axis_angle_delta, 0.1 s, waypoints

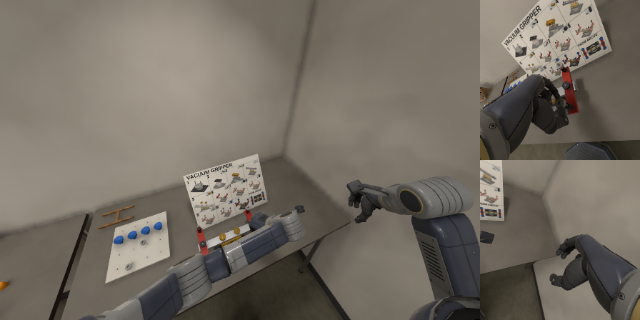R 393 -392 366, 0 0 -100, 92 -39 0, 44, tips 15 18 124, 24 76 125, 6 76 125, -10 40 66, -22 39 59. L 463 -120 154, 0 0 -100, -82 -57 0, 9, tips 18 -30 107, 18 -63 108, 6 -45 63, -10 -42 56, -22 -41 51. Base. Camera 120 -9 801, 79 -5 -61, -7 -100 0

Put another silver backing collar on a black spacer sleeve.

right position: 0.0 0.0 0.0; rotation: -0.24 -0.90 0.37 0.2; gripper: 4.5; thumb: 0.0 0.0 0.0; index: 0.0 0.0 0.0; middle: 0.0 0.1 0.0; ring: 0.0 0.0 0.0; little: 0.0 0.0 0.0
left position: 0.0 0.0 -0.2; rotation: -0.08 0.33 0.94 0.6; gripper: 0.0; thumb: 0.0 -0.2 -0.2; index: 0.1 0.6 -0.3; middle: 0.0 0.0 0.0; ring: 0.0 0.0 0.0; little: 0.0 0.0 0.0
base: 0.0 0.0 0.0
